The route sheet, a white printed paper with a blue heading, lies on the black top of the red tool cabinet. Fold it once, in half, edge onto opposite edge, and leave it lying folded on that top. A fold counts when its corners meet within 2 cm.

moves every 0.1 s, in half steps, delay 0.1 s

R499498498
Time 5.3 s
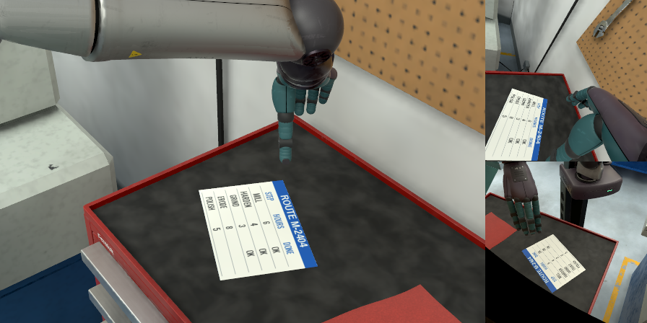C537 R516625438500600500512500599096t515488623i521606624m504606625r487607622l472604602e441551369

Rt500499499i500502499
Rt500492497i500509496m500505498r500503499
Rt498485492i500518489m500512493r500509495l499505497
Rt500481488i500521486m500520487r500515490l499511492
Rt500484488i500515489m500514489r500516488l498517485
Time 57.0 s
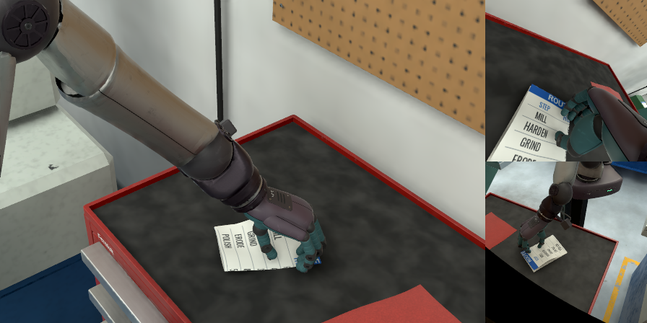C537 R517674429505600501600495503028t515526623i521569625m504569625r488567622l472569609e447557385

R493512496500500459500
R492512498502494457500t499496501
R494512501502488457500t499495502
R493510502503478462500t499492503
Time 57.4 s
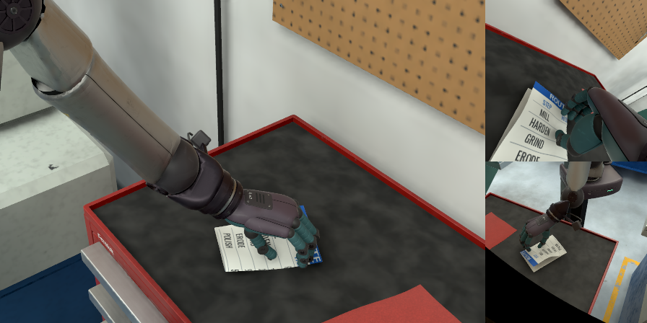C537 R516673429524597500597476502028t516527623i521570626m504570625r488571622l472573609e442557391

R495510503503470470500t499490503
R495512503503468480500t499488503
R498512501502470490500t500487502
R500514502500478498500
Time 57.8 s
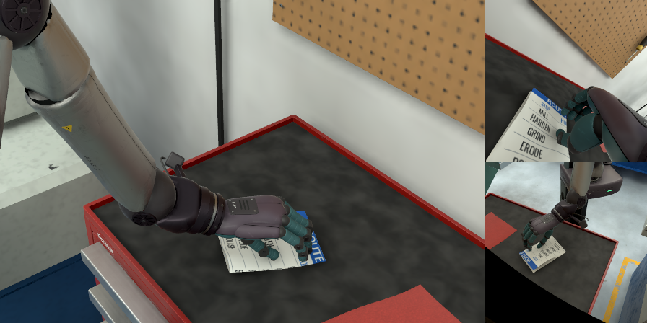C537 R515672430545589507588455516026t515530624i521570626m504570625r488571622l472573609e443559393

R500514500500488500500t500486502
R500514500t501485502
Rt501484502
Rt501482502
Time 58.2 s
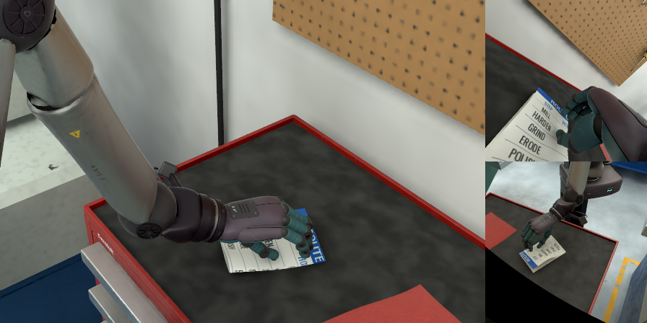C537 R515672430545589512585454523026t514529624i521570626m504570625r488571622l472573609e444559392

Rt501481502
R500516500500498502500t501480502
R503516503497492514500t502480502
R507516504492484525500t502479502
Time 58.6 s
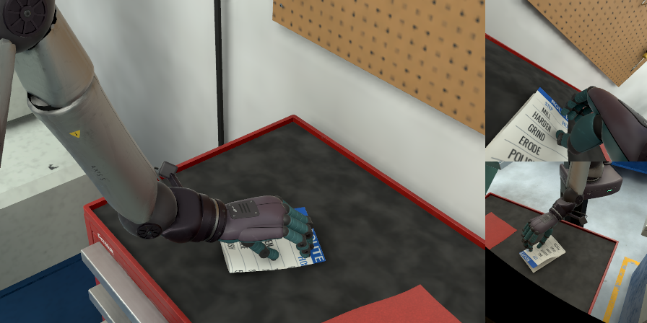C537 R516672430545589512585453524027t514528624i521570626m504570625r488571622l472573609e444559392

R511518505487482536500t502478502
R509522504486484540500t503478501
R508524502484490541500t503478501
R504526501484496541500
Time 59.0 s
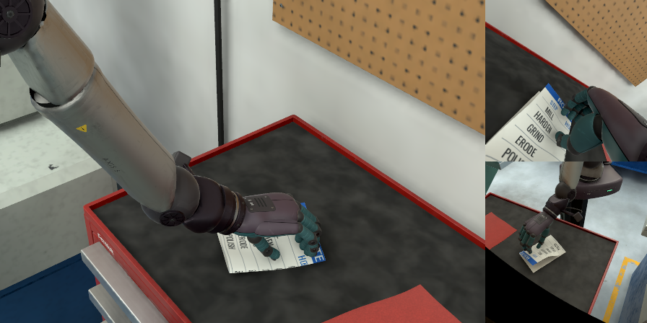C537 R517673431528595510589470533030t514525624i521570626m504570625r488571622l472573609e443556386

R501526502484498541500t502479501
R499524504484498539500t501478501i500502500m500502501r500501500l500501500e452534599
R495520505489498530500t500477501e461534585
R491518502491498519500t500477500i500504500m500504500r500504500l500504500e480524551
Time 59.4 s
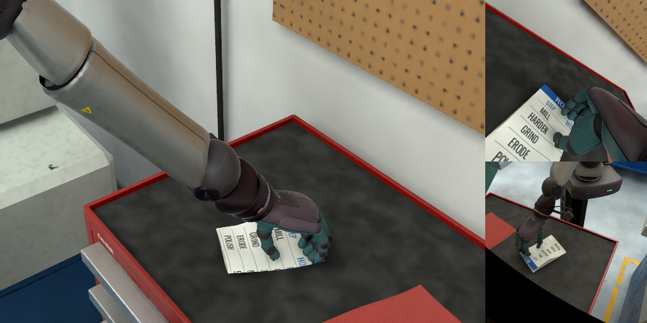C537 R518674431504600502593495536034t517522624i521570625m504571625r488571622l472573609e436558396

R488516497t500481499i500504500e493512519
R486516497t500485499i500509501m500509501r500505500l501505500e501504506
R486516497t499498500i500501501m500501501r500495500l501495500e501500502
R486516497t499507500r500492500l500492500e501500502
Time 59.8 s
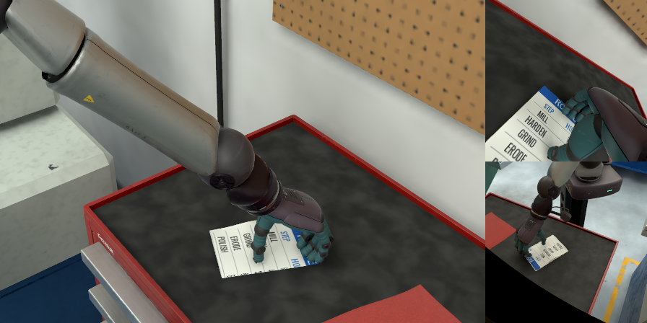C537 R517674431497600500593503537059t516499624i521573625m504573625r488575622l472577609e433561402

R486516497t499509500m501498500e502502500
R485516494e501502502
R483516494e501502502
R485516494m500499500e501502504
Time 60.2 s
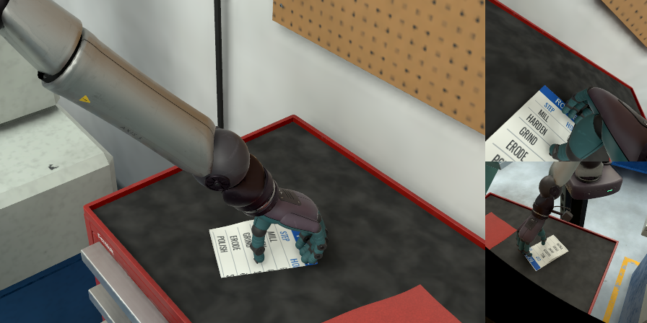C537 R516674431498600500593502537054t515505624i520574625m504574625r488568622l472570609e432560401

R485516494t500501500i501499500m500502501r500503500l500503500e501504504
R487516495t500502500i501504500m500507501r500511500l501508500e501504504
R489518495497500503500i501507500m500511500r500512500l500516500e506502499
R491520496498500500500i500506500m500511500r500512500l500513500e514498493
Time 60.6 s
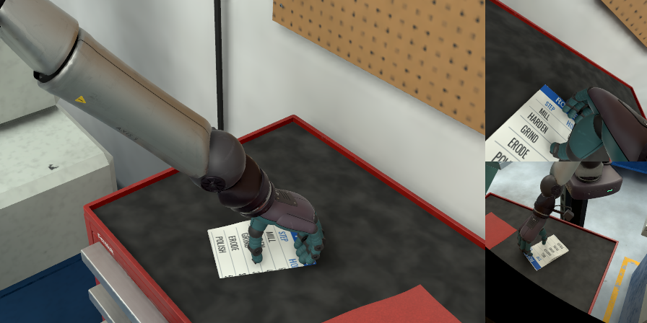C537 R515674431498600500593502537053t515508624i521578625m504574625r488572622l472573609e432560400

R493522496500500498500t500501500i501506500m499511500r500508500e519498488
R494522499500498498500m499509501l500502500e521498491
R496524499i501505501m500507501e522500493
R496526499499498498500i500505500m500506501
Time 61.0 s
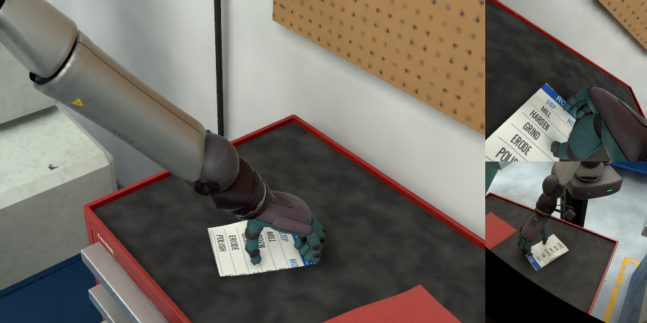C537 R514674430500600501593500536058t515510624i521582625m504583624r487584622l472586609e433559398

Rm500507501
Rt499500501
Rt499499501
hold
